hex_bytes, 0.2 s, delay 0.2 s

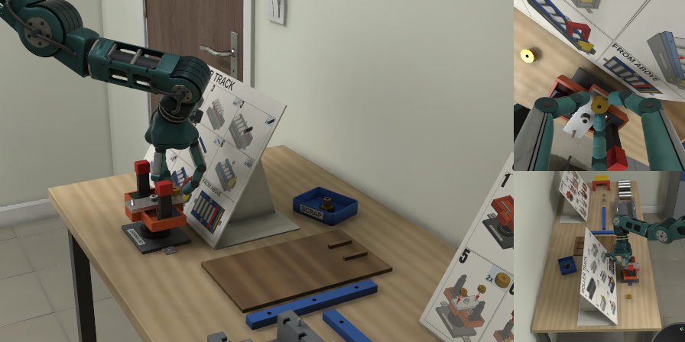R -154 551 1242, 0 100 0, 56 0 -83, 32, tips 0 -25 153, 21 12 152, -21 12 152. Base. Camera 646, 0 38 92, 100 -1 0

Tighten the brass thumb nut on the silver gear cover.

800800800800800800D8880083F7FF7DC7E480F8307D8803800800800
